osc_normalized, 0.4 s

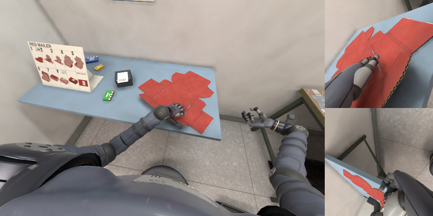R 597 -384 868, 47 82 31, 16 27 -95, 16, tips 17 25 106, 17 69 108, 6 43 75, -10 40 66, -21 39 60. L 482 32 785, 6 4 -100, -88 48 -4, 30, tips 55 -104 74, 28 -144 97, 5 -154 102, -18 -145 97, -40 -121 87. Base. Camera 119 18 1406, 56 14 -82, 24 -97 0

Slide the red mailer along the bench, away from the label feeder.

[0.000, 0.000, 0.000, 0.000, 0.000, 0.000, 0.65, 0.000, 0.000, 0.000, 0.000, 0.000, 0.000, 0.000, 0.000, 0.000, 0.000, 0.000, 0.000, 0.000, 0.000, 0.000, -0.060, -0.108, 0.000, 0.000, 0.000, 0.000, 0.68, 0.000, 0.000, 0.000, -0.005, 0.002, -0.006, 0.000, -0.005, -0.008, 0.000, 0.000, 0.000, 0.000, 0.000, 0.000, 0.000, 0.000, 0.000]
